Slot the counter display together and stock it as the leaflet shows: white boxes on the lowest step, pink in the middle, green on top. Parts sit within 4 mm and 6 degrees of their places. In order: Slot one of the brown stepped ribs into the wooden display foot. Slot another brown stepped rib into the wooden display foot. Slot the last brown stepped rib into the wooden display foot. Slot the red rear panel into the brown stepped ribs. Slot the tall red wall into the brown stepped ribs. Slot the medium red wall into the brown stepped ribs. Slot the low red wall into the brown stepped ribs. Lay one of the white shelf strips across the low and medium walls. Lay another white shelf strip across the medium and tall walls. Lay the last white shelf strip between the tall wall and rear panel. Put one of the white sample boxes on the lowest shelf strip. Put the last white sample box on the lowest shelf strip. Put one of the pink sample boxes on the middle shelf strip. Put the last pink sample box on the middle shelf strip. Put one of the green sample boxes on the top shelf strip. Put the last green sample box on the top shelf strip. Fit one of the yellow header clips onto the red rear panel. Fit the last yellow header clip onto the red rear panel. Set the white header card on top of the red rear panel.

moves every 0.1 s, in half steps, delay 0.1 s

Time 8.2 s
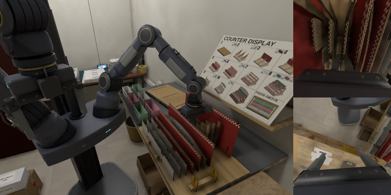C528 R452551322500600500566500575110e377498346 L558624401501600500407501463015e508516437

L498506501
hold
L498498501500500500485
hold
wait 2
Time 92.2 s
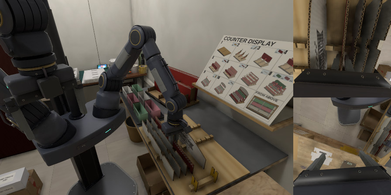C528 R451551322500600500566500575110e377497346 L533634385500600500407500463010e500515421

hold
hold
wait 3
L500474502
L500448502
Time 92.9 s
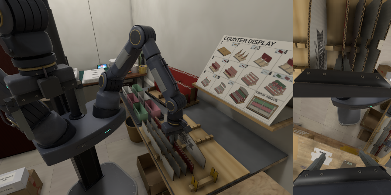C528 R452551322500600500566500575110e377497346 L533634385500600500407500463003e499514422

L499422506
L498412516
L502406535502500500500
L505406555
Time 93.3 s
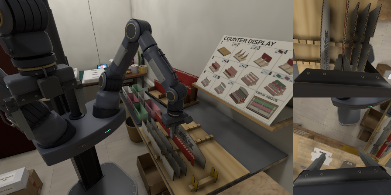C528 R451551322500600500566500575110e377497346 L533618387500600500407500463003e493506432

L510414570
L513424583
L517440594500498500500
L524452605500496500500
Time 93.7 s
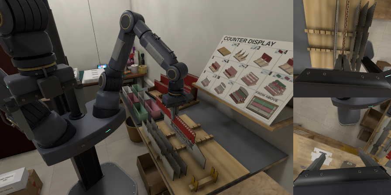C528 R451551322500600501566500575110e377497346 L535602401500600500407500463003e486500448

L530466608500496500500
L535476611500496500500
L538486608500496498500
L539492604499494498500
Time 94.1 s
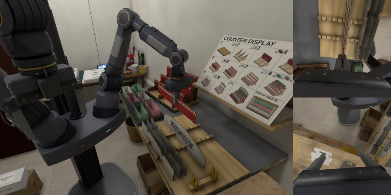C528 R452551322500600500566500575110e377497346 L542595423500600499408500460003e482498459

L532498590
L522502571
L511502542500498500500
hold
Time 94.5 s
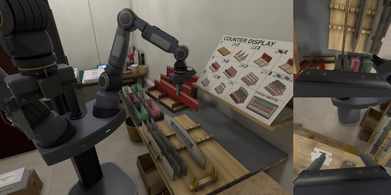C528 R452551322500600500566500575110e377497346 L548595440501600499409500458003e482499462

hold
L498498500
R499502504500500500489 L499500506
R509514513502504500500 L506502526500498498500
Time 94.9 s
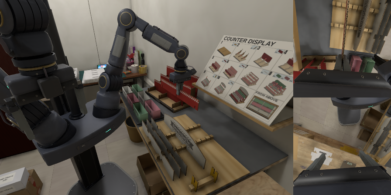C528 R452551322500600500566500575110e377497346 L548595441501600498410500457003e482499462

R525528524503506503460 L512506552
R542548539506512508460 L516510578498496500500
R553562552510516511460 L513516593498494500500
R560568560515518514460 L504522604500494500500
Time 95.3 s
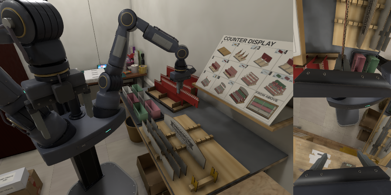C528 R458558328496600504571500571083e386499343 L551597453501600498411500455003e483500464

R560566560517518514460 L491524607500494498500
R560566558518518512460 L477526604500494498500
R562568558516516510468 L463530604502494500500
R563566556515514508500 L453532596
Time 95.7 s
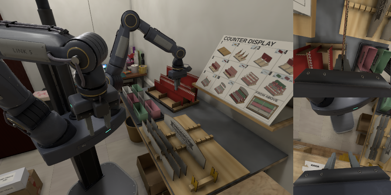C528 R471572340487598516579500561025e403503339 L549603474502600498412501452003e483500467

R565566557513514507500 L444536589502496500500
R562568558511514507500 L437538582502496500500
R564572560511512507500 L432540576504496501500
R562572558511512505500 L440536562
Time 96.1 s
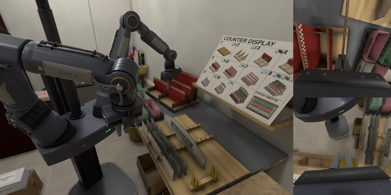C528 R485587352483595526585500553015e421511338 L538611492501600499414501449003e482500470

R563570556511512505500 L450532546502498500500
R563568556512512503500 L469528526501498502500
R562568558512512503500 L486526509
R562568558512512503500 L496516499
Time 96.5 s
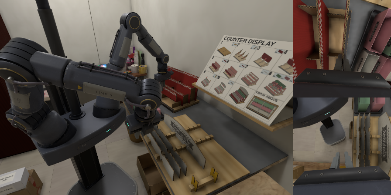C528 R498601364482592535589500546015e437522340 L529617500500600500415500448003e485502471

R559566555509512504500 L498506500
R550558547508510502500
R541550536506508501500
R525542523504506499500
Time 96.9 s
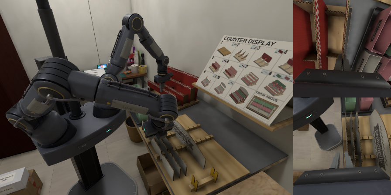C528 R510615374482589542592500539015e449534343 L529619500500600500414500448003e486502471

R510536509
R500520500
hold
hold
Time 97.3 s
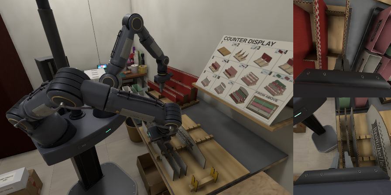C528 R513621377483588544593500537015e451537344 L529619500500600500415500448003e486502471

hold
hold
hold
R494496499
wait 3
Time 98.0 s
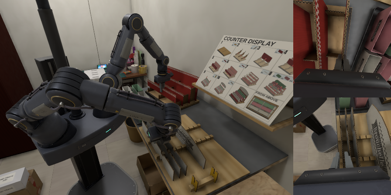C528 R512621376483588544593499537015e450537344 L529619500500600500415500448003e486502471

hold
L496506499
L496514499
L496518499
L498518500
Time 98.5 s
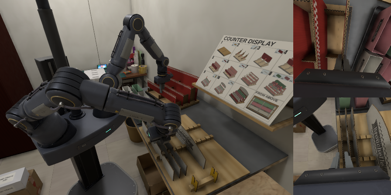C528 R512621376483588544593499537015e450537344 L529622500500600500415500448003e488503471

L498518500
L496520499
L496518499
L498516500
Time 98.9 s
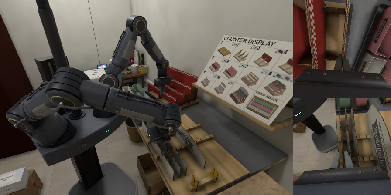C528 R512621376483588544593499537015e450537344 L529626500500600500415500448003e491505471

L498508500
L500504502
L500502502
L501500502
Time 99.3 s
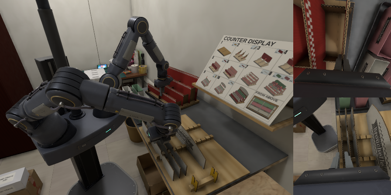C528 R512621376483588544593499537015e450537344 L530628500500600500415500448003e493506471

L501498502
L501500502
L501502502
L501504502
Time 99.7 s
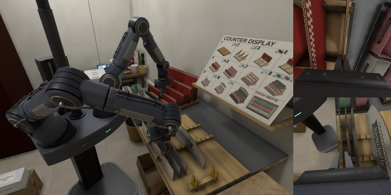C528 R512621376483588544593499537015e450537344 L530628501500600500415500448003e494507471

L500510500500500498500
L498516500
L496514499
L496508499
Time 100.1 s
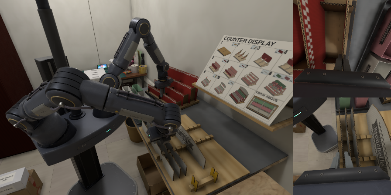C528 R512621376483588544593499537015e450537344 L530631501501600501414501448003e495508471

hold
L496500499
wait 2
R498512500e506516493 L496498499500500500514
R498528500 L496498499500500500512
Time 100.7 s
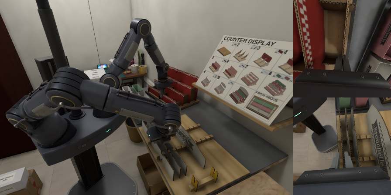C528 R512621376483588544593499537015e451538343 L530631501501600501415501448003e496508472

R498542500
R496544499
R497540497500500500500
R499528498
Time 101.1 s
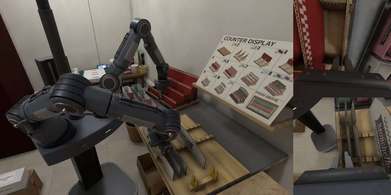C528 R512629376483588544593500537015e453542342 L530631501501600500415501448017e495508472

R500514498
R498504500
hold
R496498501500500500485
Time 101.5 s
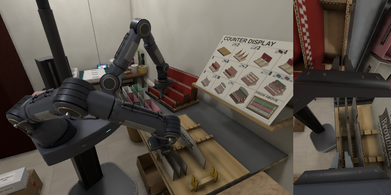C528 R513632376483588544593500537015e453544342 L530631501501600500415501448015e495508472

hold
hold
R498498500
hold
hold
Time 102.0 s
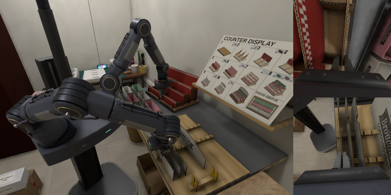C528 R513632376483588544593500537003e453544342 L530631501500600500415501448015e495508472

hold
hold
R498474500 L496478499
R498448500501502502500 L496456499
R494420501504506509500 L496442499
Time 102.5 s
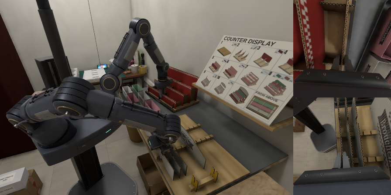C528 R513628376482588544593500537003e452541343 L530628501501600500414501448015e492506471

R489412504506510516500 L495442497500504500500
R489408510509514525500 L493442488500512500500
R489416514511516533500 L490438481500522500509
R487428513512516538500 L486432474500530500500
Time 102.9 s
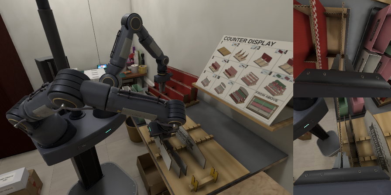C528 R511610378473582551595514528003e452539345 L529615498501600501411501455015e481500471

R485444513510516537500 L481428469500536500517
R484460515506518536500 L480426464500538500500
R483478519503516538500 L481430467500538500524
R482494523501514539500 L483440467500538502500
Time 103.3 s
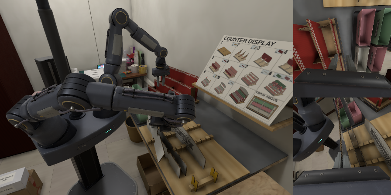C528 R508601381460571558591537518003e455543347 L526601492501600501402501479039e464496474

R481504528501514539500 L483444467500540502507
R482510533499514539500 L484452465500540500500
R483512537499516539500 L483458467500538500509
R483510543499516537500 L483466467500538500500
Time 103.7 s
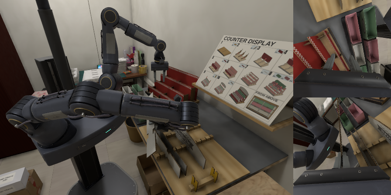C528 R505603387447558563578562509003e460551351 L523591485501600501400501508055e453496477

R484506550502516535500 L483472467500538500509
R484504558501516537500 L481476467500538500500
R487502563501518537500 L483482467500536502504
R487498571502520535500 L483488467500538502500
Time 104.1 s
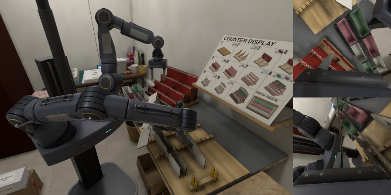C528 R503604399442543569560580501003e462556354 L520586478501600501406500534068e447497480

R488492577504520536500 L483490467498538500500
R489484582504520534500 L483490469498536500500
R489480588504522534500 L483490469500536500500
R491474590505524532500 L487492476500528500500
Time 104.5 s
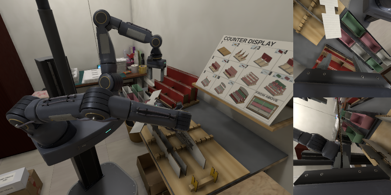C528 R501601415444527578538592496003e463556356 L517585472501600500418500557068e444499483

R492468593507524532500 L490494483500520500500
R494466595509524533500
R494466595509524531500 L495498497
R494462595510524529500
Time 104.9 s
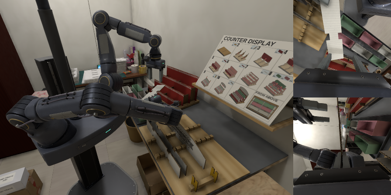C528 R500595435453510588514599496003e463554358 L516584470500600500424500565068e443499484

R494460587509522525500e495484503
R494462560506516516500
R494468534504510509500
R497480512
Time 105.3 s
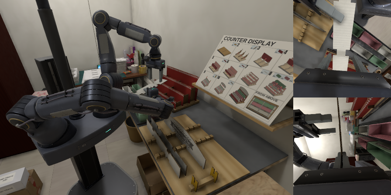C528 R499588448463500593500600500003e462550359 L516584470500600500424500564068e443499484

hold
hold
hold
L497508497
L497516495500502500500
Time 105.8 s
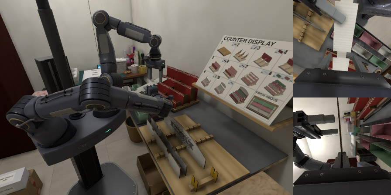C528 R499587449463500593500600500003e462550359 L516585469501600500423500564068e444499484

L497520495
L499516498
L496510499
hold
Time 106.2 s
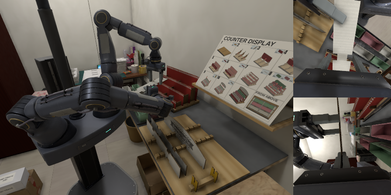C528 R499587449463500593500600500003e462550359 L516588469500600500424500565068e446498483

hold
L498498501500500500460
L498498501500500500460
L496498499500500500460
L496498499500500500460
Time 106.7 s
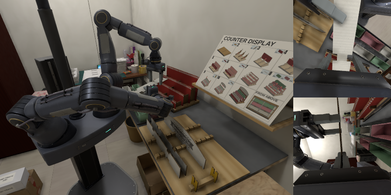C528 R499587449463500593500600500003e462550359 L516588469500600500424500565059e446498483

L496498499500500500460
L498498500500500500463
hold
hold
